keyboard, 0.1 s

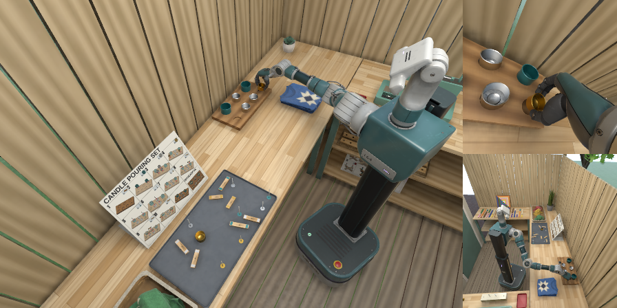R 108 1115 1358, -12 99 9, -66 -14 73, 36, tips 16 20 124, 24 71 125, 6 71 125, -10 43 56, -22 42 51. Base. Camera 1187, -5 79 61, 100 6 0

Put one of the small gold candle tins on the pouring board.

> f3 s1 i1 x15
